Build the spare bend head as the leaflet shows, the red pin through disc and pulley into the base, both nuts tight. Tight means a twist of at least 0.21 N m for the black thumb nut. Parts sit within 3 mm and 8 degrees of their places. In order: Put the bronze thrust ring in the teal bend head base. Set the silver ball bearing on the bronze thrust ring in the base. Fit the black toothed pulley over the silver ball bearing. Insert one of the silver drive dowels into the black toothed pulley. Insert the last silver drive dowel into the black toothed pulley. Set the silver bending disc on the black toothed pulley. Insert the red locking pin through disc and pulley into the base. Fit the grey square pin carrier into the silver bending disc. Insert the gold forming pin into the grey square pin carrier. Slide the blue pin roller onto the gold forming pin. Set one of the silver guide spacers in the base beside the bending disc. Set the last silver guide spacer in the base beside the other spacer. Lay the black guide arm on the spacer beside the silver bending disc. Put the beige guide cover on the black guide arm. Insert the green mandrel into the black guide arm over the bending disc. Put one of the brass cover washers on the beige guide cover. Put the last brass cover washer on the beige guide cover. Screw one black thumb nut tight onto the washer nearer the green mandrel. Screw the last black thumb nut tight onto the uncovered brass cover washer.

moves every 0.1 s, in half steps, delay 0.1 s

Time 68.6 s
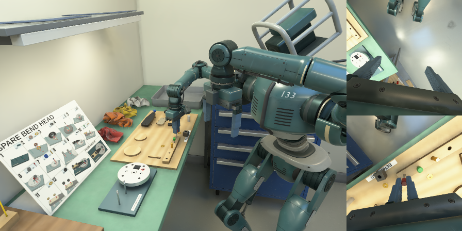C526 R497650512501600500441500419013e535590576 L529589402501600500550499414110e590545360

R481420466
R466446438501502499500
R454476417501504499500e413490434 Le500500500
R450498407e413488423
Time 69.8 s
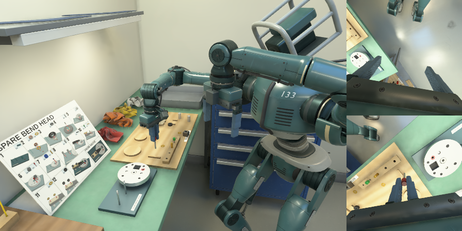C526 R471635466501600500436501423013e499586534 L529589402501600499550499414110e590545360

R449508408499504501500
R461522430
R474534455
R486528480
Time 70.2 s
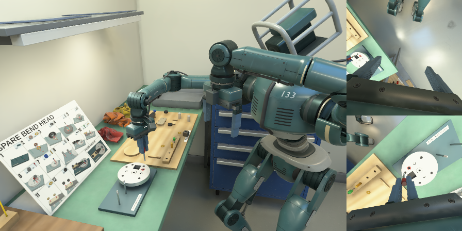C526 R462637447501600500434501424013e495587514 L529589402501600500550499414110e590545360

hold
hold
hold
hold
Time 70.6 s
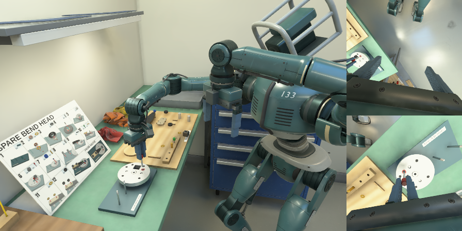C526 R460641445500600500435500424013e495588511 L529589402501600500550499414110e590545360

R500504500
R500508500
R501510501
R501512501e500496500
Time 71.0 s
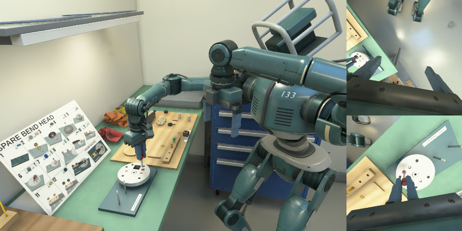C526 R460642445500600500435500424013e495589511 L529589402501600500550499414110e590545360

R500512500
R500510500
R500508500
R500506500
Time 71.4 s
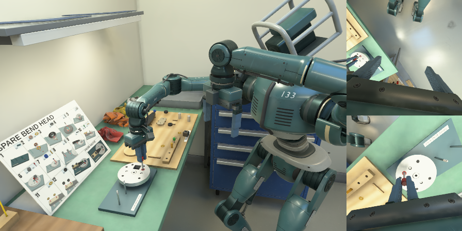C526 R460644445500600500435500424013e495589511 L529589402501600500550499414110e590545360

R500506500
R500508500
R500510500
R500512500
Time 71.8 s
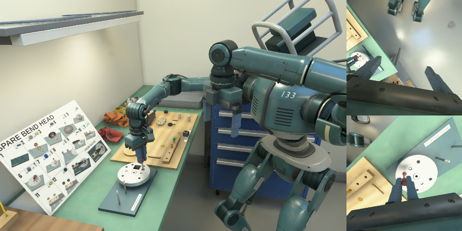C526 R460645445500600500435500424013e495589511 L529589402501600500550499414110e590545360

R500512500
R500510500
R500508500
R500508500
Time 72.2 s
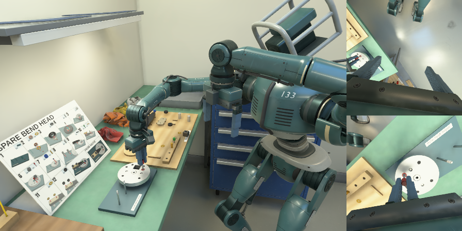C526 R460648445500600500435500424013e495590511 L529589402501600500550499414110e590545360

R500508500
R500508500
R500510500
R500510500
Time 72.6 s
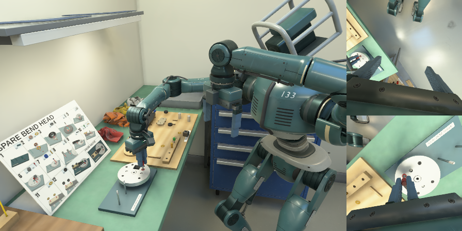C526 R460649445500600500435500424013e495591511 L529589402501600500550499414110e590545360

R499512499
R499512499
R500512500
R500510500
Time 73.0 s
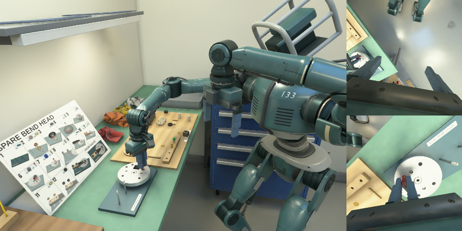C526 R460652445501600500434500424013e495592511 L529589402501600500550499414110e590545360

R500508500
R500506500
R500508500
R500508500
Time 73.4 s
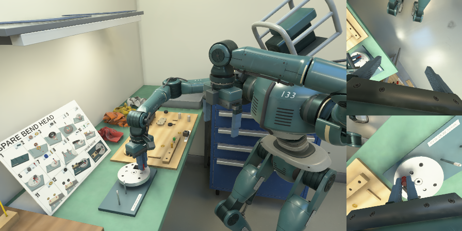C526 R460653445500600500435500424013e495593511 L529589402501600500550499414110e590545360

R500508500
R500508500
hold
hold
hold
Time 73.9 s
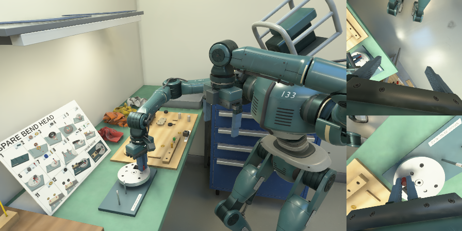C526 R460655445500600500435500424013e495594511 L529589402501600500550499414110e590545360

R500500500
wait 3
R500500500500500500510
hold
hold
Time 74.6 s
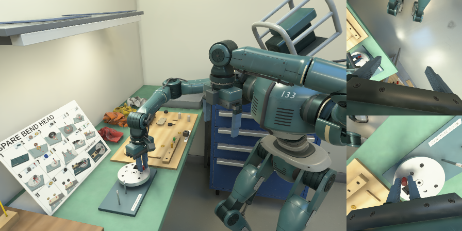C526 R460655445500600500435500424022e495594511 L529589402501600500550499414110e590545360

hold
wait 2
R500470500
R503438503500500500520
R511418520
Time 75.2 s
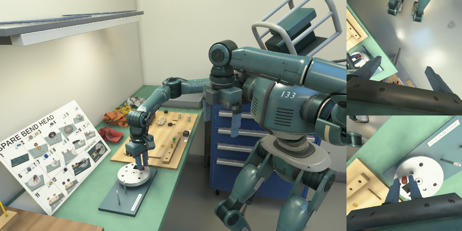C526 R460651445500600500435500424024e495593511 L529589402501600500550499414110e590545360

R526424545500498500500
R542454571500494500500
R556492588500492500500
R559514598501492499500
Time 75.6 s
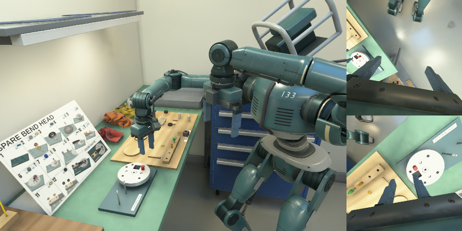C526 R467638455500600499437499423043e496587521 L529589402501600500550499414110e590545360

R559516598500492497500
R561516597500492497500
R562518598501492499500
R559518598501492499500
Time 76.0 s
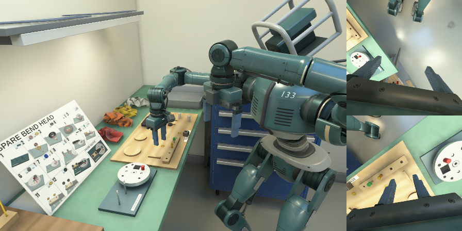C526 R479642475500600499441499419043e503589544 L529589402501600500550499414110e590545360

R559516598501492499500
R559516598501492499500
R559518598500492500500
R559518598500494500500
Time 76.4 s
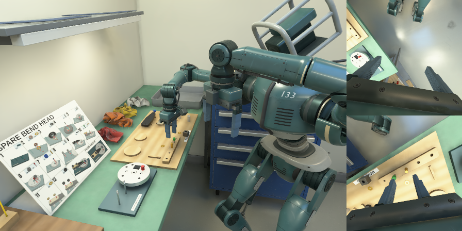C526 R492645495500600500446500416043e517590563 L529589402501600500550499414110e590545360

R561516597501494499500
R560516595501492499500e614500565 Le500500500
R557518592501492499500
R545528571499494499500
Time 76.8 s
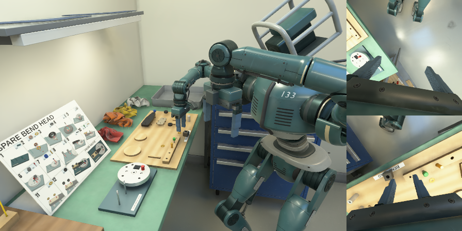C526 R504648515500600500450500413043e539590578 L529589402501600500550499414110e590545360

R528538547501496499500
R513530523501498499500
hold
hold
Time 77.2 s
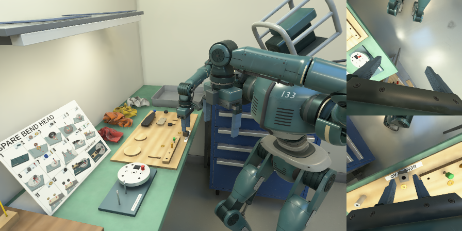C526 R510654524500600500452500412043e554589583 L529589402501600500550499414110e590545360

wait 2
R499512501
R499524501
R500530500
R501526501
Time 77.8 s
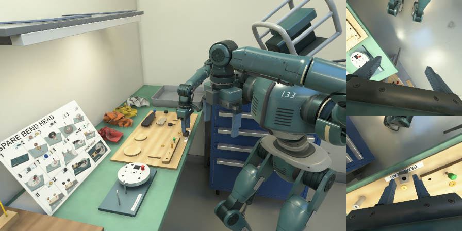C526 R510657524500600500452500412043e554589583 L529589402501600500550499414110e590545360

R501514501
hold
hold
R500500500500500500460
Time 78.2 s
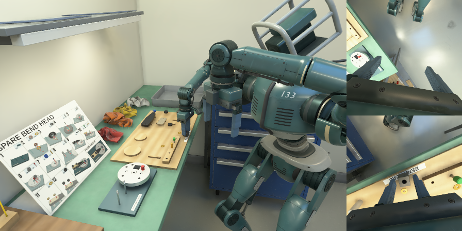C526 R510660524500600500452500412043e553588583 L529589402501600500550499414110e590545360

R500500500500500500460
R500500500500500500462
hold
hold
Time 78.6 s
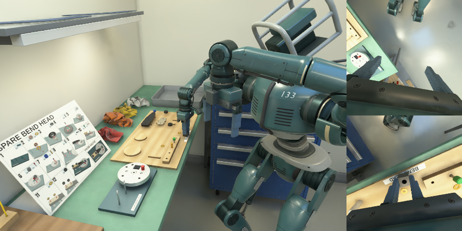C526 R510660524500600500452500412026e553588583 L529589402501600500550499414110e590545360

hold
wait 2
R497470497
R492442491e496510498
R475430468500498500500e459514489
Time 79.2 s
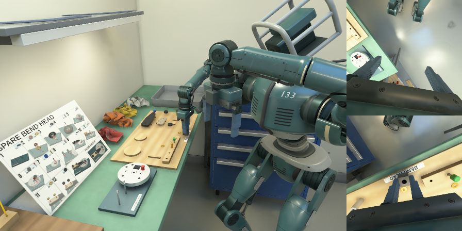C526 R509656524500600500452500412026e553588583 L529589402501600500550499414110e590545360

R458440444500496500500
R446460425501494499500
R439476415500492500500
R436484412500492500500
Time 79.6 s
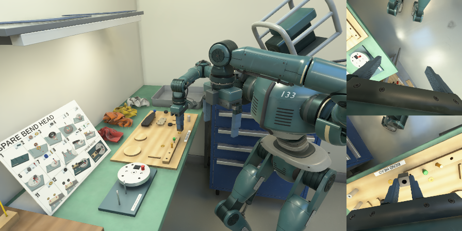C526 R500645512501600500455501411026e540590578 L529589402501600500550499414110e590545360

R437484413499492501500
R437484413499492501500
R437484413499492501500
R436486415499494501500e429490419 Le500500500
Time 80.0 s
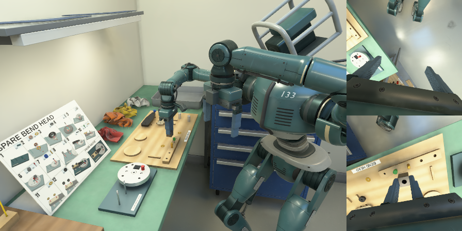C526 R487642494501600500460501408026e519590564 L529589402501600499550499414110e590545360

R436484415499494501500
R435484413500492503500
R436484412500492503500
R436484412499492501500
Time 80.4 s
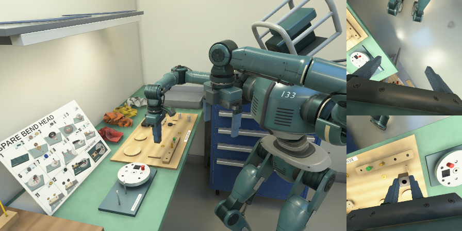C526 R473639476501600500465501406026e505588546 L529589402501600500550499414110e590545360

R435484413499492501500
R436486415500492503500
R437492416500494503500
R450514432499494501500
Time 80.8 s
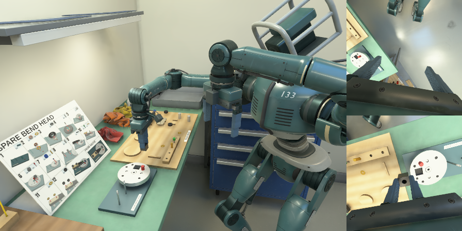C526 R460636458501600500470500405026e497587526 L529589402501600499550499414110e590545360

R463540452
R479558478
R492558494
R497538503
